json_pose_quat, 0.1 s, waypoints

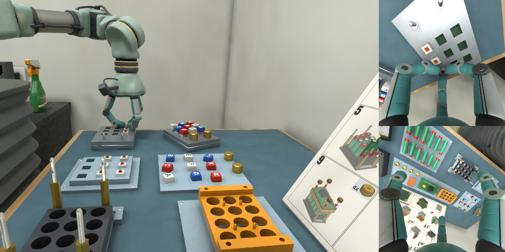R 419 -292 1076, 0 0 -100, 0 100 0, 142, tips 0 -82 147, 71 41 147, -71 41 147. L 394 242 822, 0 0 -100, -100 0 0, 13, tips 0 15 133, 12 -6 131, -13 -6 132. Camera 456 -429 1025, 15 95 -28, 99 -15 4
{"right": {"position": [0.419, -0.292, 1.076], "rotation": [0.001, 0.000, -1.000, 0.000], "gripper": 0.142, "thumb": [0.000, -0.082, 0.147], "index": [0.071, 0.041, 0.147], "middle": [-0.071, 0.041, 0.147]}, "left": {"position": [0.394, 0.242, 0.822], "rotation": [0.001, 0.707, -0.707, 0.000], "gripper": 0.013, "thumb": [0.000, 0.015, 0.133], "index": [0.012, -0.006, 0.131], "middle": [-0.013, -0.006, 0.132]}}

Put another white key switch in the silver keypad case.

{"left": {"position": [0.394, 0.238, 0.834], "rotation": [0.001, 0.708, -0.706, 0.001], "gripper": 0.018, "thumb": [0.000, 0.018, 0.133], "index": [0.014, -0.008, 0.131], "middle": [-0.015, -0.008, 0.132]}}
